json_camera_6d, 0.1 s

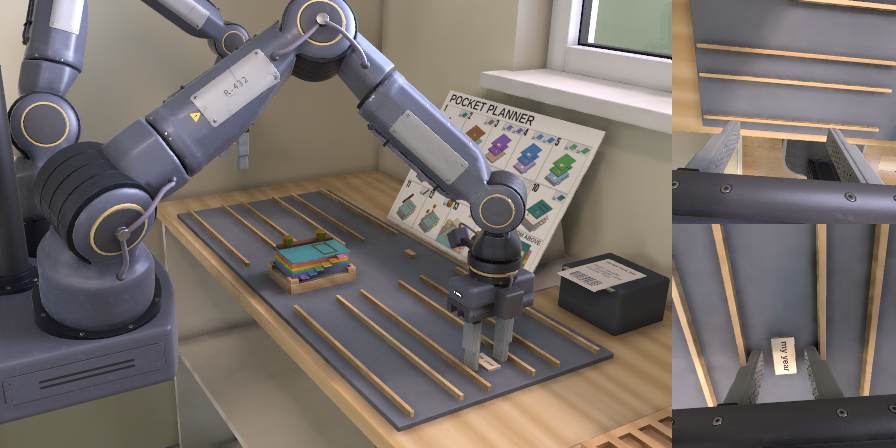R 207 181 1032, 0 94 35, 88 -16 45, 40. L -201 -129 1463, -1 94 34, 48 31 -82, 85. Base. Camera 552, 1 -94 -35
{"right": {"position": [0.207, 0.181, 1.032], "rotation": [-0.483, -0.306, 0.820, 0.876, -0.164, 0.454], "gripper": 0.040}, "left": {"position": [-0.201, -0.129, 1.463], "rotation": [0.875, -0.157, 0.457, 0.483, 0.307, -0.820], "gripper": 0.085}, "base": [0.000, 0.000, 0.000]}

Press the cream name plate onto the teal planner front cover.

{"right": {"position": [0.207, 0.181, 1.032], "rotation": [-0.484, -0.306, 0.820, 0.875, -0.165, 0.455], "gripper": 0.000}, "left": {"position": [-0.201, -0.129, 1.463], "rotation": [0.876, -0.158, 0.457, 0.483, 0.307, -0.820], "gripper": 0.085}, "base": [0.000, 0.000, 0.000]}
